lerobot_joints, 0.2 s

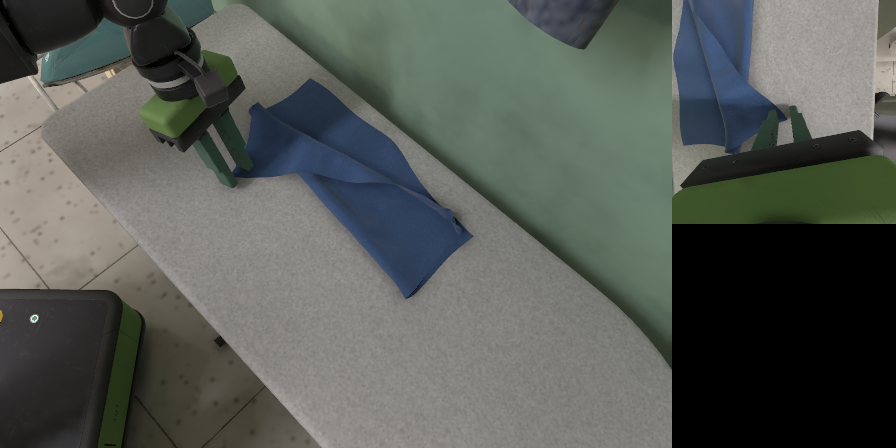R joints 65 67 -16 -80 -121, 251 -601 900, -17 -26 -95, -84 55 0, 22. Torso joints 643. Camera -92 -706 1462, 43 -5 -90, 0 -100 5
{"j1.pos": 65.4, "j2.pos": 66.9, "j3.pos": -15.6, "j4.pos": -80.3, "j5.pos": -120.9, "grip.pos": 20, "t1.pos": 643.4}

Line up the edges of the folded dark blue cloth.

{"j1.pos": 65.5, "j2.pos": 67.8, "j3.pos": -15.2, "j4.pos": -80.6, "j5.pos": -121.1, "grip.pos": 20, "t1.pos": 643.4}
